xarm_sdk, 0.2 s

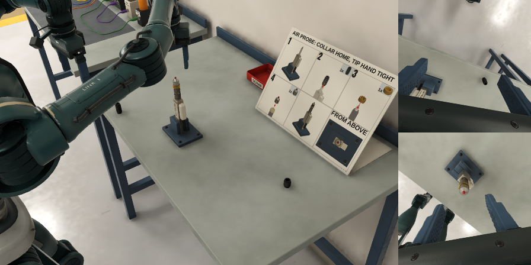R 574 -5 265, 0 0 -100, 73 -68 0, 63. L 330 124 290, 0 0 -100, 0 100 0, 110. Base. Camera -33 -880 850, 48 62 -62, 75 -66 -7
right.set_servo_cartesian([574.2, -5.5, 265.3, -179.9, -0.1, 47.0])
right.set_gripper_position(487)
left.set_servo_cartesian([329.7, 124.5, 290.3, 180.0, -0.1, -180.0])
left.set_gripper_position(850)
base.move(0.0, 0.0, 0.0)

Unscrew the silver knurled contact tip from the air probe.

right.set_servo_cartesian([574.3, -4.5, 263.3, -179.9, -0.1, 38.5])
right.set_gripper_position(464)
left.set_servo_cartesian([329.7, 124.4, 290.3, 180.0, 0.0, -180.0])
